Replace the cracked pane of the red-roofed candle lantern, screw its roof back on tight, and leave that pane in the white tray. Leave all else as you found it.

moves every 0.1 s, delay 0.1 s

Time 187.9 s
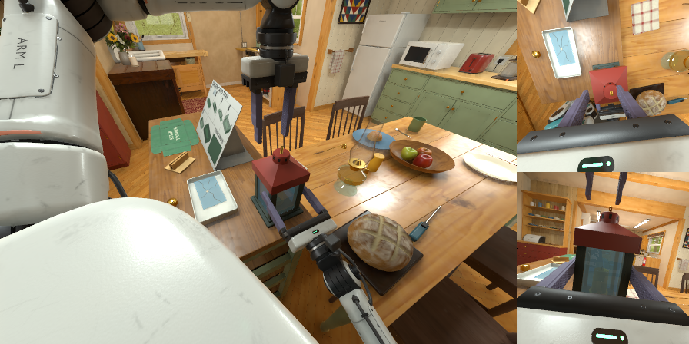C541 R513601342457481588590499544112e563609211 L503562348499600498590501544067e431497328 E545541

L473503507
L473505506
L474506505
L474508504
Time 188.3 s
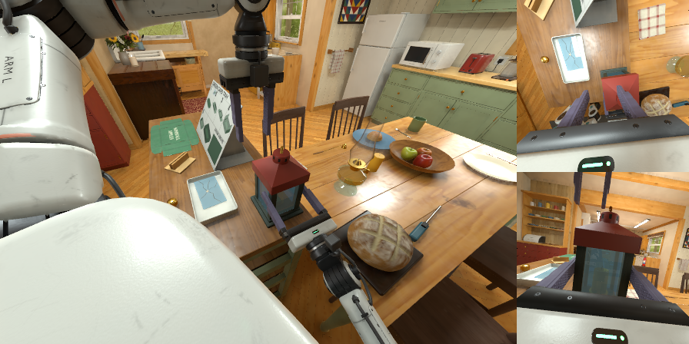C541 R513601342457481588590499544112e563609211 L491563351499600498590501544067e420503328 E545541

L474509503
L473510504
L474511504500500500484
L475513503
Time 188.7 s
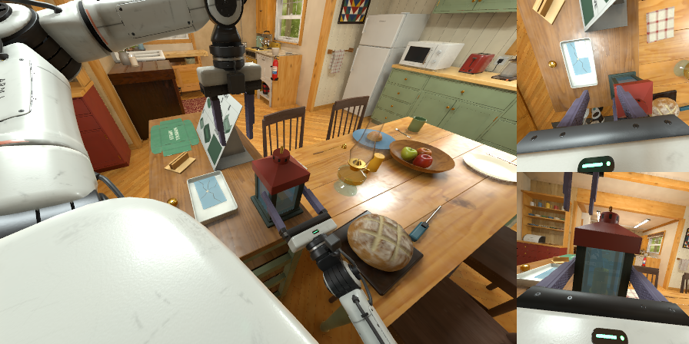C541 R513601342457481588590499544112e563609211 L480568353500600498590501544067e410511327 E545541

L475514503
L476514501
L476513500
L476514501
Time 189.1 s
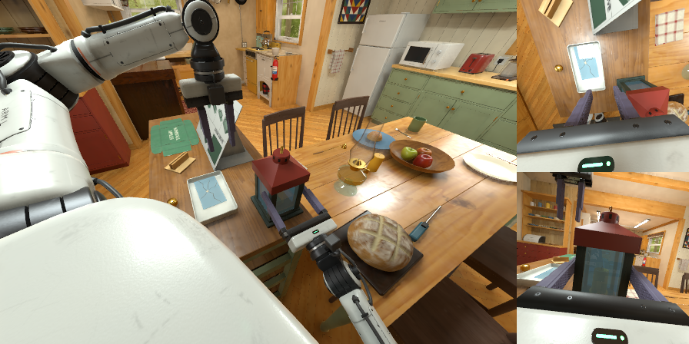C541 R513601342457481588590499544112e563609211 L469574354500600498590501544051e402524326 E545541

L477514501
L482511500
L488508500
L490506500
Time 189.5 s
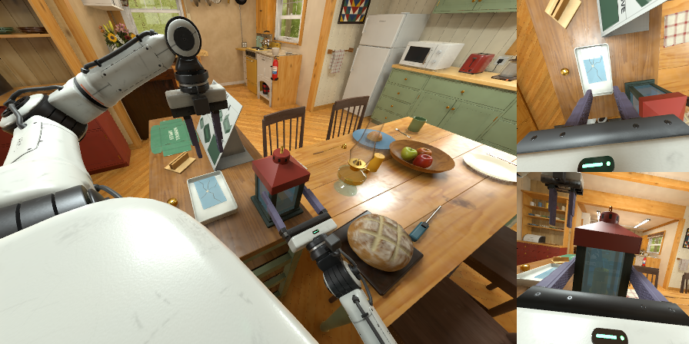C541 R513601342457482588590499544112e563609211 L460579354500600498590501544051e397540325 E545541

L490506500e495511496
L488508499e492506493
L483512498e488509488
L478514499e486513484
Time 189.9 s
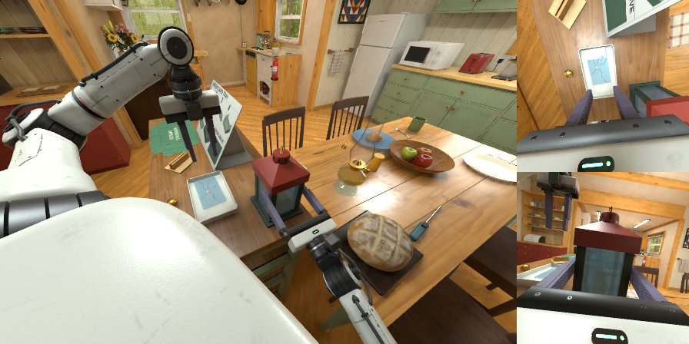C541 R513601342457482588590499544112e563609211 L455583354500600498590501544051e394546322 E545541

L476516499
L477517498e487515482
L478517498
L478516498
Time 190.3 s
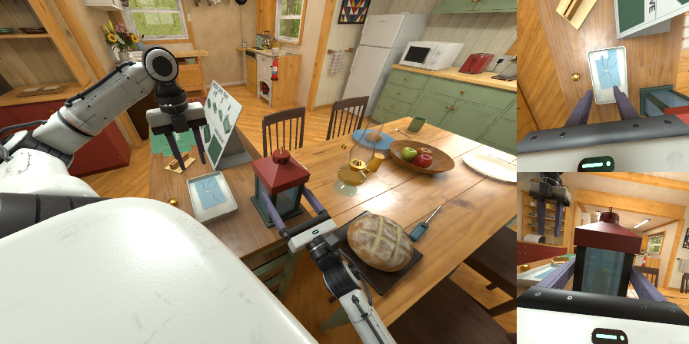C541 R513601342457481588590499544112e563609211 L445590353500600498590501544051e388553315 E545541

L478516497
L478517496e490513480
L478518496
L479519495
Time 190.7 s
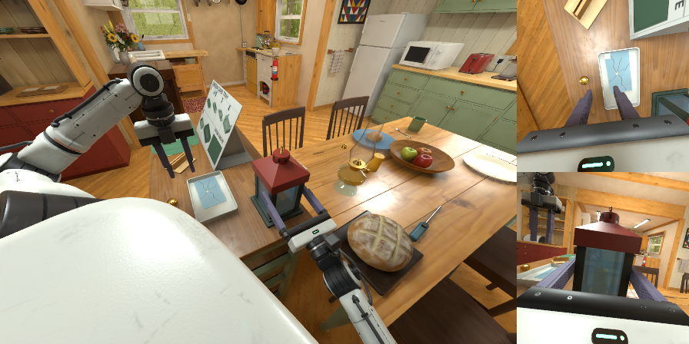C541 R513601342457482588590499544112e563608211 L435597352500600498590501544051e384559306 E545541

L481520495
L482520495
L482520495
L483521495
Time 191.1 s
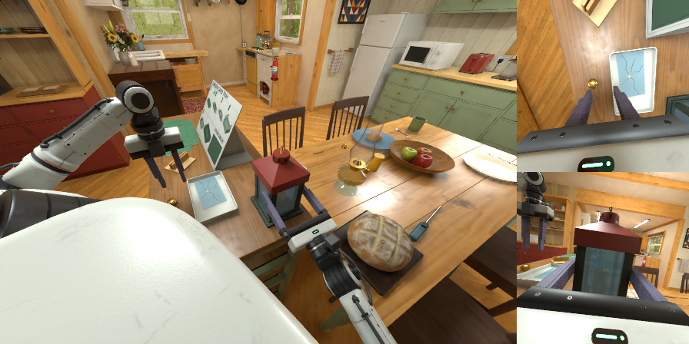C541 R513601342457482588590499544112e563609211 L426606349500600498590501544051e381565297 E545541

L485523495
L488524495
L492524495e496504484
L496523497
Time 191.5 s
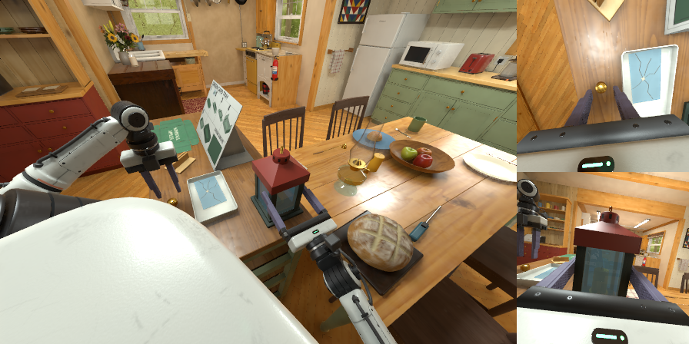C541 R513601342457482588590499544112e563609211 L420617347500600498590501544051e380569288 E545541

L498521499
L499518499
L499515499
L500512500
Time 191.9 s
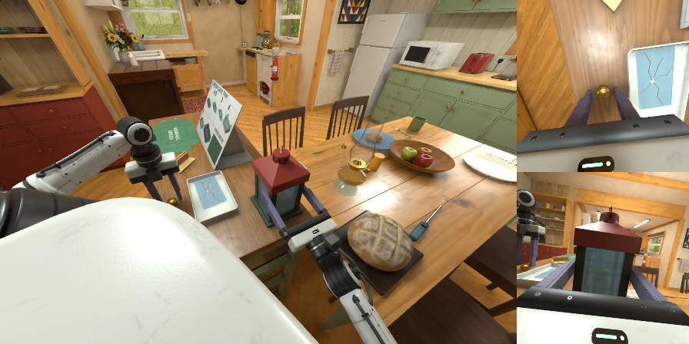C541 R513601342457482588590499544112e563608211 L419625346499600498590501544051e379570284 E545541

L500509500
L500507500
hold
hold
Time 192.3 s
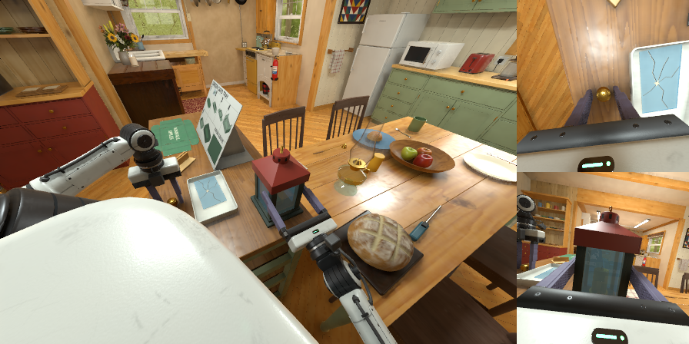C541 R513601342457481588590499544112e563608211 L419629346499600498590501544051e379571283 E545541

hold
L500500500500500500460
L500500500500500500460
L500500500500500500460
L500500500500500500465
hold
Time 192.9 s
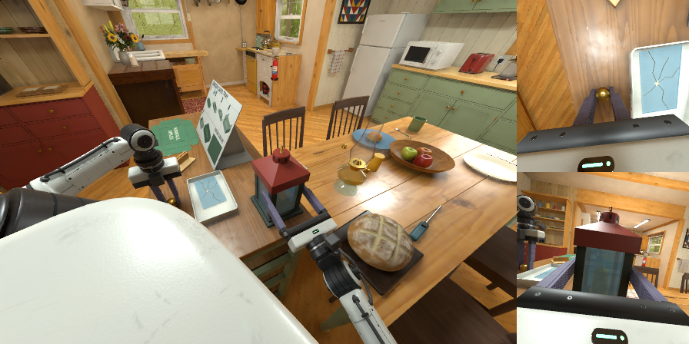C541 R513601342457481588590499544112e563609211 L419629346499600498590501544031e379571283 E545541

hold
L500499500
L500497500
L501493500
L501490500
L501487501
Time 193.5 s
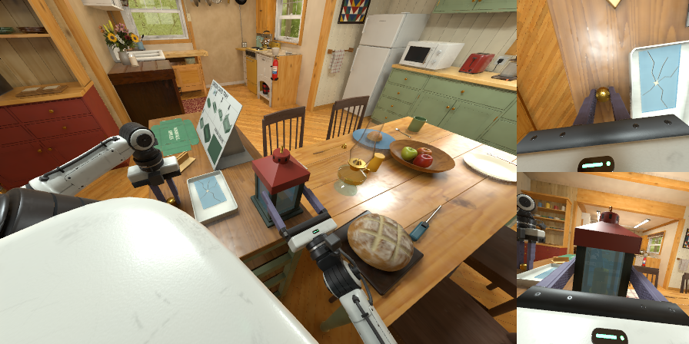C541 R513601342457481588590499544112e563609211 L419628346499600498590501544031e379571284 E545541

L502485502
L503482502
L504480502
L506478503500499500500e500492511
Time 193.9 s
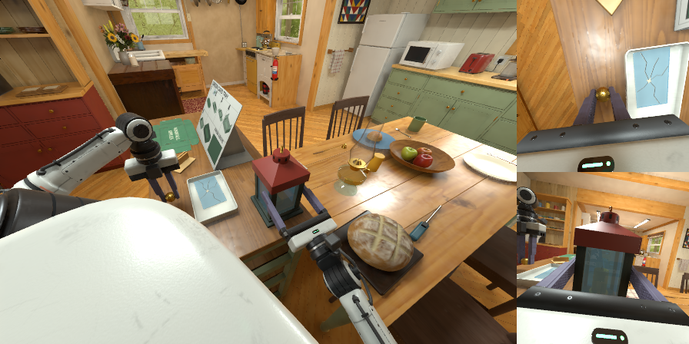C541 R513601342457481588590499544112e563609211 L420621347500600498590501544031e379570286 E545541

L510477503500496500500
L512477503500493500500
L513478503500493500500
L515479503500493500500
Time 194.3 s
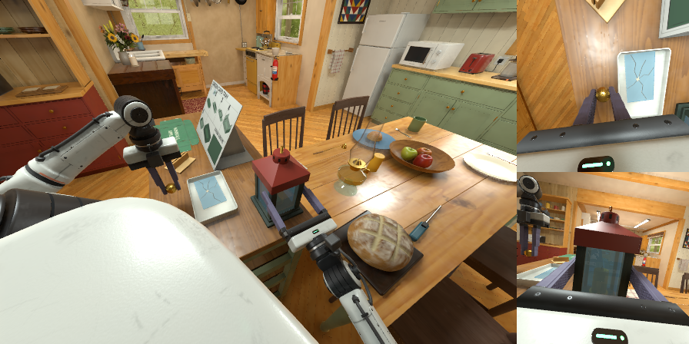C541 R513601342457481588590499544112e563609211 L424611348499600499587501550031e380568292 E545541

L516480503500493500500
L517480504500493500500
L518481504500492500500
L518481504500492500500
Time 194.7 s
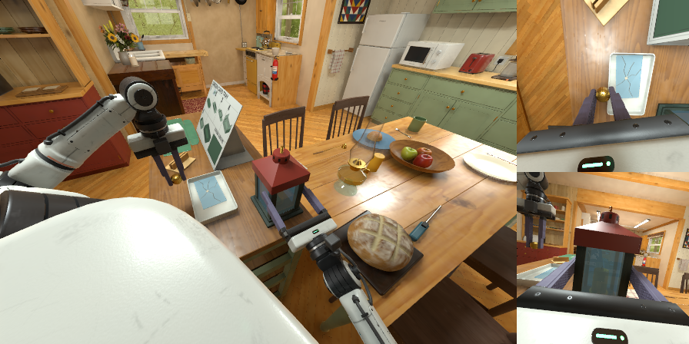C541 R513601342457481588590499544112e563609211 L431602350499600499581501559031e382564300 E545541

L517482503500493500500e505483517
L518483502499493499500
L519483502500493499500
L520482503500493500500
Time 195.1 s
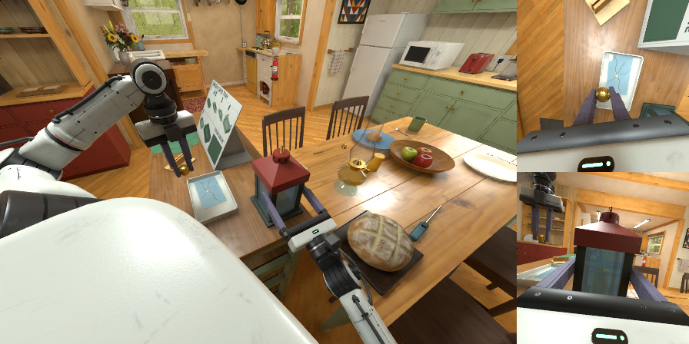C541 R513601342457481588590499544112e563609211 L439594351499600498573502568031e385557309 E545541

L520483502500493500500
L520484501500493500500
L521484501500493499500
L521485501500493499500
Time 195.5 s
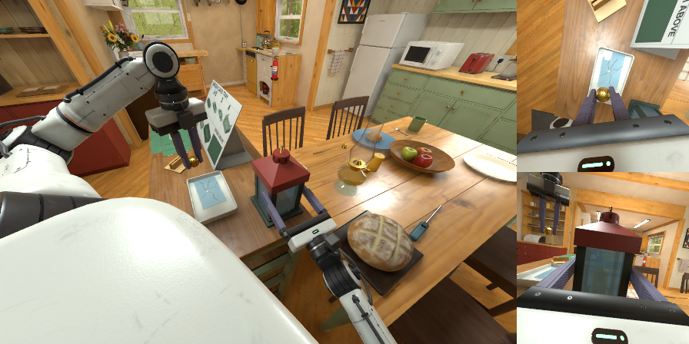C541 R513601342457481588590499544112e563609211 L448586352499600498565502576031e389550316 E545541

L521485501500493500500
L522485501500493500500
L523485500500493499500
L522485499500493499500
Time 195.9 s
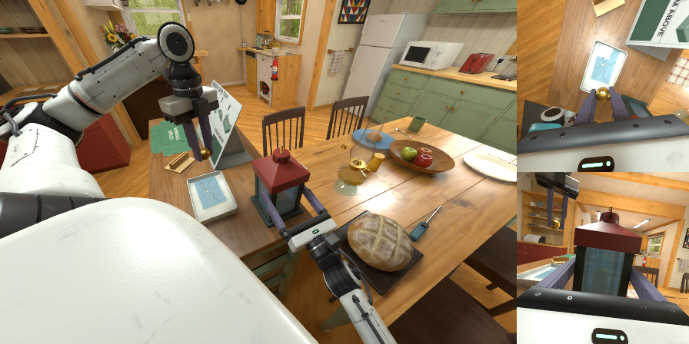C541 R513601342457481588590499544112e563609211 L458580353500600498557502582031e395542323 E545541

L522486500500493500500
L522486500500493500500
L523486500500493500500
L523487500500493499500
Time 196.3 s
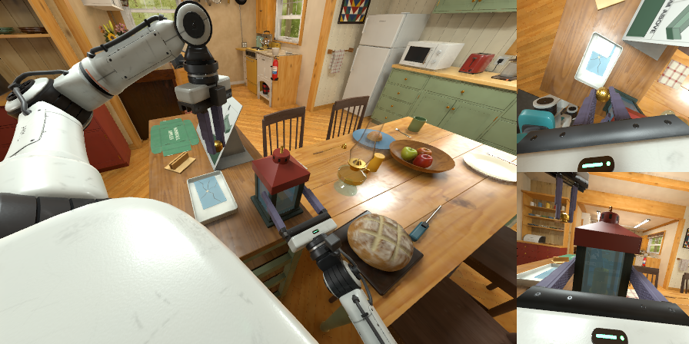C541 R513601342457481588590499544112e563609211 L467573353500600498547502588031e402533328 E545541

L524488498500493499500e515479506
L524488497500493500500
L523488498501493500500
L523489498500493500500e516478502
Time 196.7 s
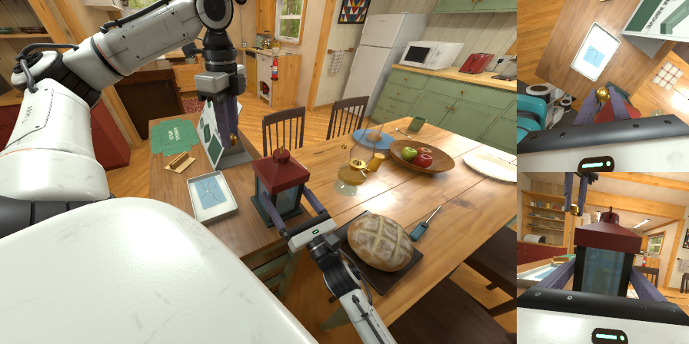C541 R513601342457481588590499544112e563609211 L478568352500600498537502593031e409524332 E545541

L523490497500493499500
L524491497500493499500e517477500
L525492497500493500500
L525493496500493500500e520476497
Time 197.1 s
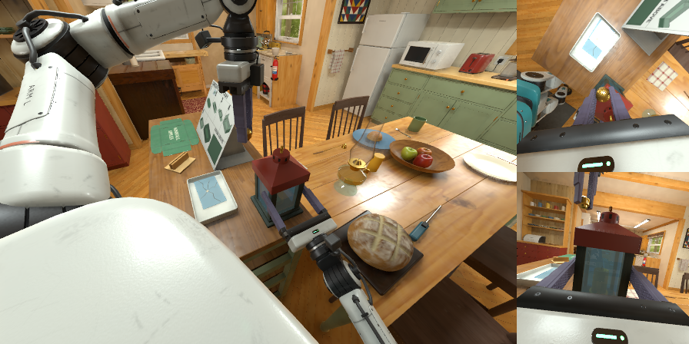C541 R513601342457481588590499544112e563609211 L488563351500600498527502596031e417514332 E545541

L525496495500493499500
L525496495501494499500
L524498495
L522500495500499500500
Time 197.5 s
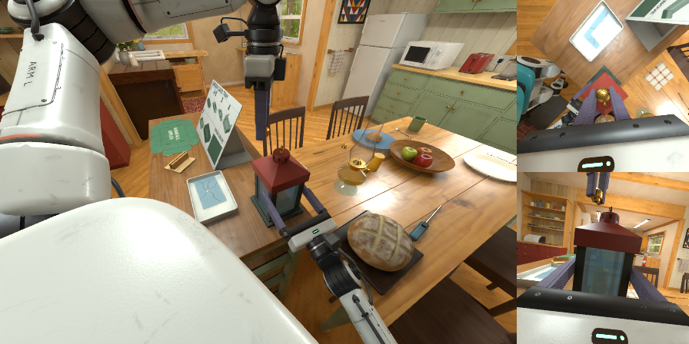C541 R513601342457481588590499544112e563608211 L500561350501600498516502599031e427505332 E545541

L519503496
L515504496
L512505497
L509505498
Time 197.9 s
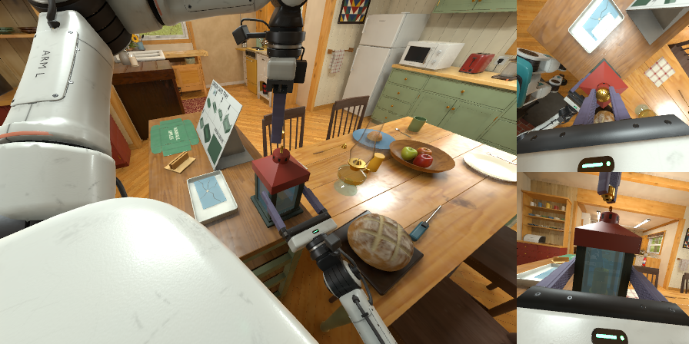C541 R513601342457481588590499544112e563608211 L508562348500600498515502599031e434502332 E545541

L506505498
L503504498
L501503499
hold
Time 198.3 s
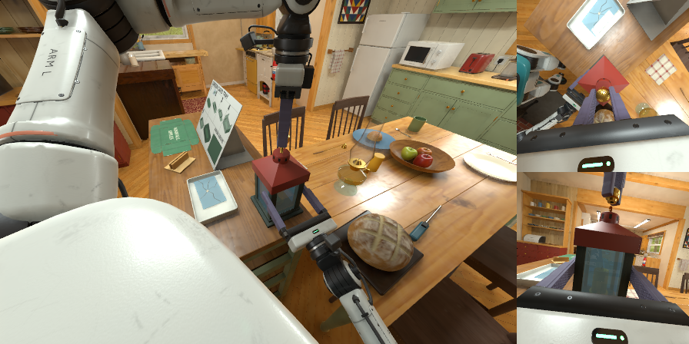C541 R513601342457481588590499544112e563608211 L511564347501600498515502599031e437501332 E545541

hold
hold
L499500501
L499501501
L499502501
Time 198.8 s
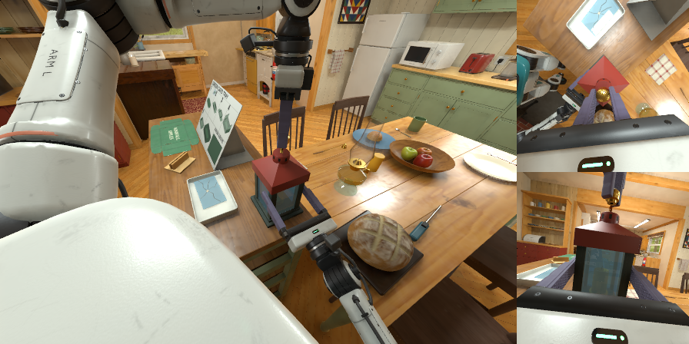C541 R513601342457481588590499544112e563608211 L511565347501600498515502599031e437501332 E545541

L499502500
L500502500
L500502500
L500502500
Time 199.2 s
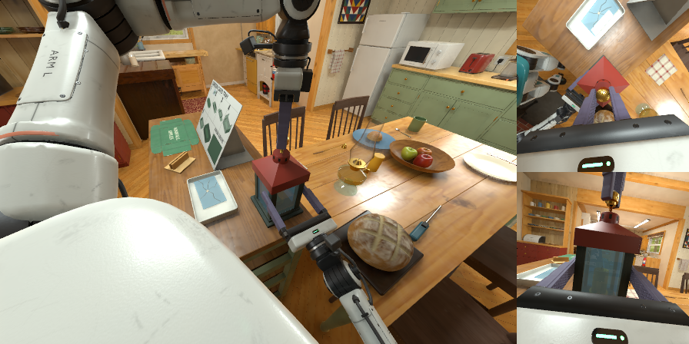C541 R513601342457481588590499544112e563608211 L511566347501600498515502599031e436502333 E545541

L500502499
hold
L500502500
L501502500
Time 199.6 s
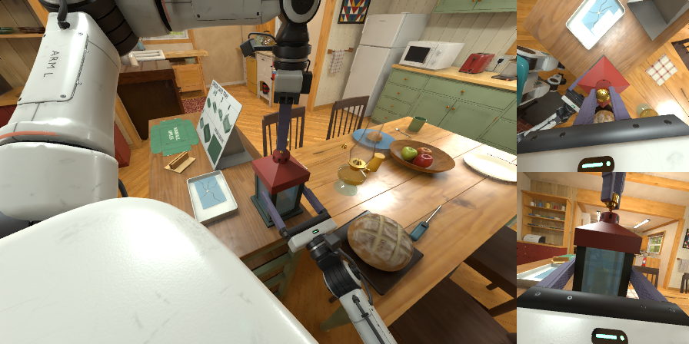C541 R513601342457481588590499544112e563608211 L511566347501600498516501599031e436502333 E545541

hold
L500500500
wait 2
L500501500
L500502500
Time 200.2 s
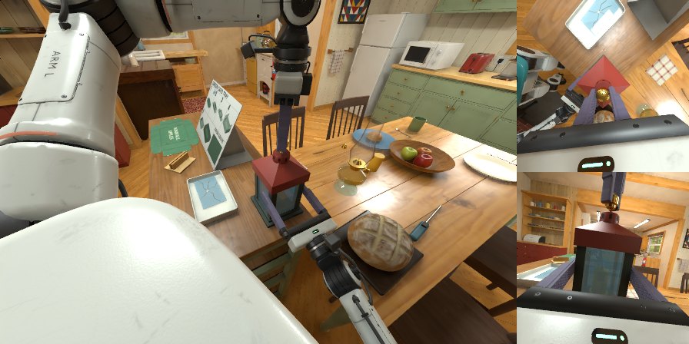C541 R513601342457481588590499544112e563608211 L511567347501600498516502599031e436502333 E545541

L500503500
L500502499
L500502500
L500502500
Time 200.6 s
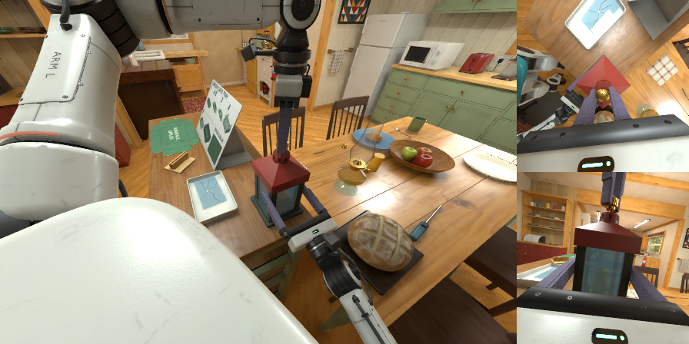C541 R513601342457482588590499544112e563608211 L511568347500600498515501599031e436503333 E545541

L500502500
L500502500
L500502500
L500502500
